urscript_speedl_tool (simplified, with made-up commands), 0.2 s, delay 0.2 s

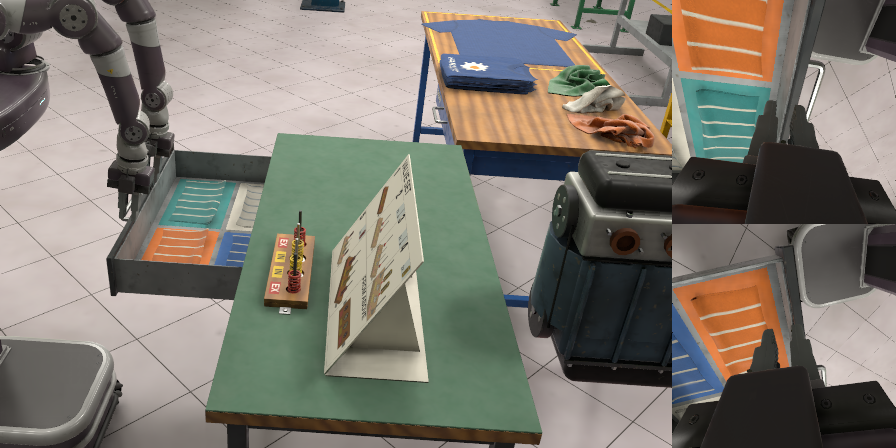R -440 869 1483, -14 99 0, -99 -14 3, 17. L -432 868 1682, -14 99 1, -99 -14 4, 17. Base. Camera 1732, 3 51 86, 100 -6 0

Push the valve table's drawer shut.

right: speedl(in_tool([0.000, -0.002, 0.001, 0.00, 0.00, 0.00]), a=5)
right: rq_move(206)
left: speedl(in_tool([-0.017, 0.048, 0.017, 0.18, 0.00, 0.00]), a=5)
left: rq_move(156)
set_base([0.000, 0.000, 0.00])
